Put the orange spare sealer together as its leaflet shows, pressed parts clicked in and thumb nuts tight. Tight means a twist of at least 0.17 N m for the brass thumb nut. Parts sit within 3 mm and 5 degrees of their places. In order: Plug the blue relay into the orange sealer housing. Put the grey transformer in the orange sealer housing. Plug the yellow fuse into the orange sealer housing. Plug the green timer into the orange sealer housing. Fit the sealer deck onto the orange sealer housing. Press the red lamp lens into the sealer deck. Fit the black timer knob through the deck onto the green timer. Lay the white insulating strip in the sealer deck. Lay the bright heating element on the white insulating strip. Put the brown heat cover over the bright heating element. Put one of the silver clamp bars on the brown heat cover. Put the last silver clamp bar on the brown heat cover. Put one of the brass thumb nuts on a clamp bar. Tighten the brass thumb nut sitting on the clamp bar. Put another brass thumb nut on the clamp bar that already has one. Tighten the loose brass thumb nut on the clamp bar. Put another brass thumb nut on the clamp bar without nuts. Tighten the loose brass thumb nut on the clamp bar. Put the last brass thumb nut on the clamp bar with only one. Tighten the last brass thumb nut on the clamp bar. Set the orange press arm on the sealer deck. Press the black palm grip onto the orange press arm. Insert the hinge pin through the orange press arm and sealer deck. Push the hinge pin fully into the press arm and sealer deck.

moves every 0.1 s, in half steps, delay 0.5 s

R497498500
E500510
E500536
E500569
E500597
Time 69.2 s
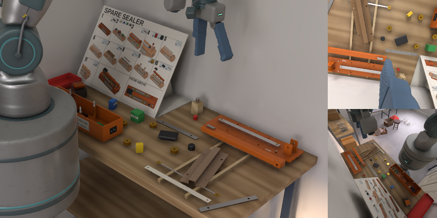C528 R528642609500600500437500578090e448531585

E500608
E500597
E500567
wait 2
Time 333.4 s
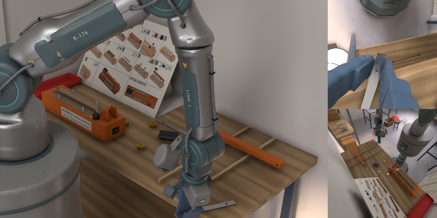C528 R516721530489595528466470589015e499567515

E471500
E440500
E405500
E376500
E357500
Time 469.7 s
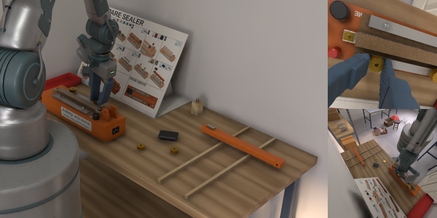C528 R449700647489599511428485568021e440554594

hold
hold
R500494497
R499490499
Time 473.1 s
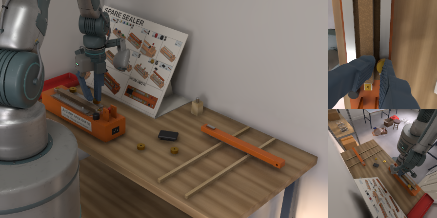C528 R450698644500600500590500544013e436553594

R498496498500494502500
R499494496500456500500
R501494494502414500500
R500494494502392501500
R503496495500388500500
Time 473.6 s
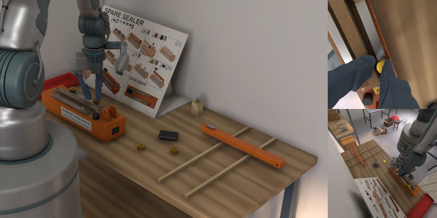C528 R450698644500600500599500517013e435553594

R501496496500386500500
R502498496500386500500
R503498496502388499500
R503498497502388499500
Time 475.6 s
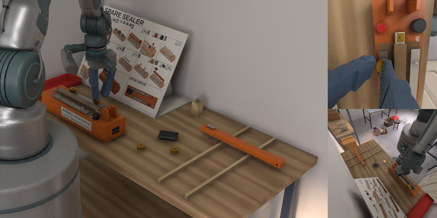C528 R451697644500600500416500446013e436553594

R498496496500388500500
R497496495500388500500
R497498497501386498500
R498500496501394498500
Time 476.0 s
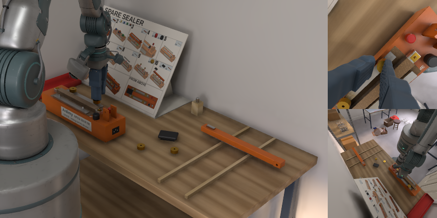C528 R450698645500600500490500400013e436553594

R499508496500432500500
R500516496501482502500
R501516497500542500500
R502516499500588500500
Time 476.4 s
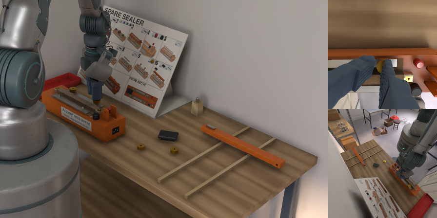C528 R450697644500600500565500424013e435553594

R502516499500610500500
R501516499501614501500
R502516497499616502500
R502516496499616502500
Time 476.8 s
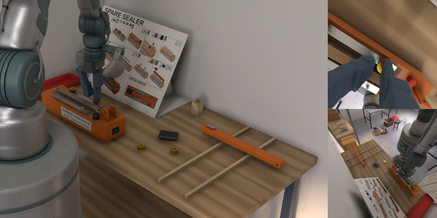C528 R450698644500600501588501452013e435554595

R503516497500616500500
R502516496500616500500
R501516496500616500500
R502516495501614502500
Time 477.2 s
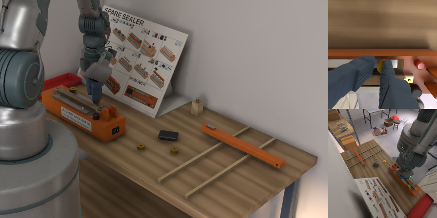C528 R450698645500600501532500405013e436554595

R501516494503614501500
R500516494500616500500
R500516493500616500500
R498516493500616500500
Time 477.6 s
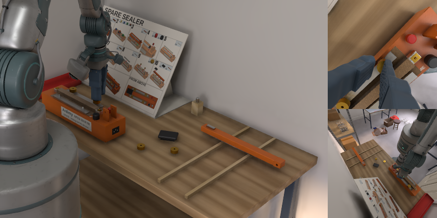C528 R451698645500600500453500412013e436554595

R499516494500614500500
R498516494500614500500
R497516495500616500500
R497516495500616500500
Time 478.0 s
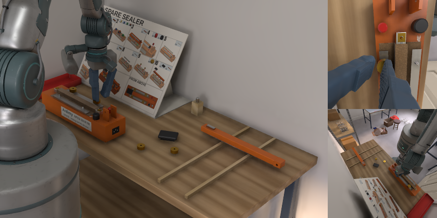C528 R451698644499600500404499473013e437554595

R496516495500614500500
R496516496499614499500
R495516497498616499500
R497516497500616500500
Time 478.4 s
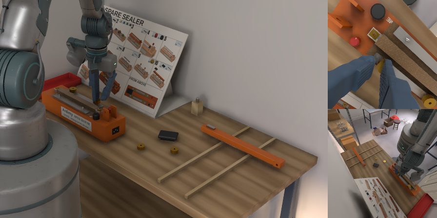C528 R451698644499600500409499542013e437554594

R496518498500616500500
R496518498500614500500
R498516499498614501500
R497516499498616501500
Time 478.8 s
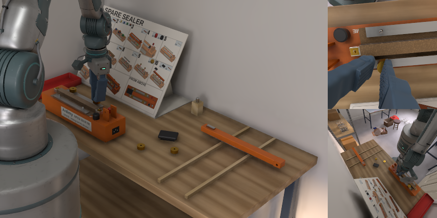C528 R451698643500600501468499595013e436553594

R497516500500616500500
R498518499500608500500
R498518499500570500500
R501516498499530502500
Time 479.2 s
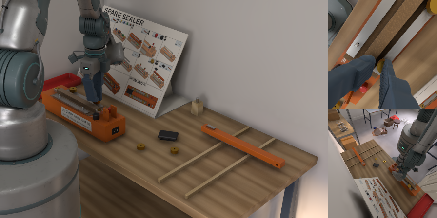C528 R450698643500600501555499584013e436553594

hold
hold
R501506496
R501494496500494500500
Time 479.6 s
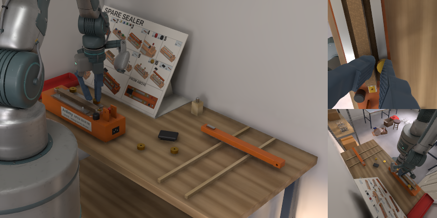C528 R450698644500600500597500523013e435553595

R501492496500458500500
R501494494502418500500
R500496494502396501500
R501496494501390498500
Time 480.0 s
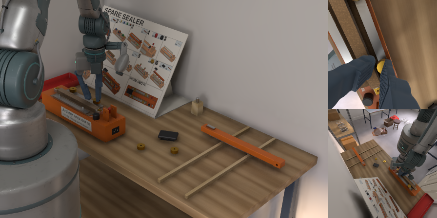C528 R450698644500600500599500517013e436553595

R501498496501390498500
R502498496500392500500
R502498496500392500500
R504498499500392500500
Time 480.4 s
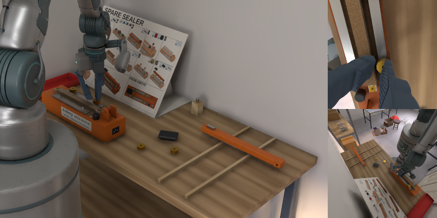C528 R450698643499600500585500553013e436553594

R502498498500392500500
R502498498502392500500
R502498499502390501500
R503498499500390500500
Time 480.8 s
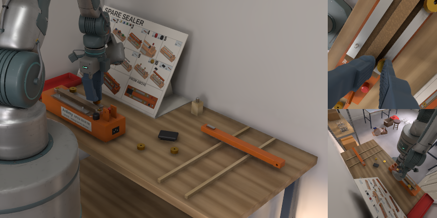C528 R450698643500600500532500595013e436553594

R502498501500392500500
R500498500500392500500
R500498500500392500500
R500498500500392500500
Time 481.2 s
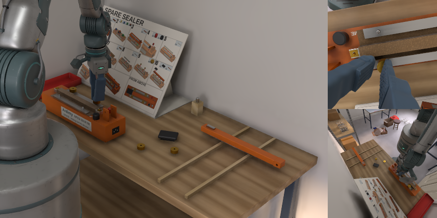C528 R451698643500600500456500590013e436553594

R498498500500392500500
R498498500500390500500
R498498500500390500500
R498498499500392500500
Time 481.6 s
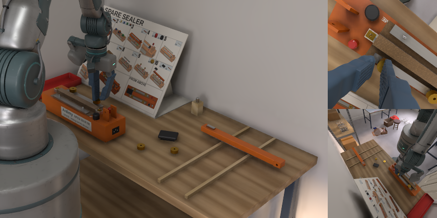C528 R451698644500600500403500523013e436553594

R498498499500392500500
R497498500500392500500
R496496498500392500500
R497496497500392500500
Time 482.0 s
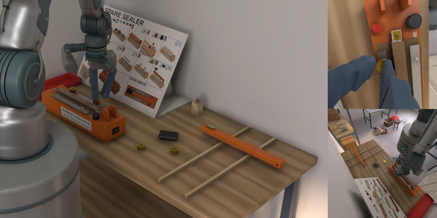C528 R451698644500600500415500448013e436553594

R497496496502390500500
R498498496502390500500
R497498495500392500500
R499500497500400500500
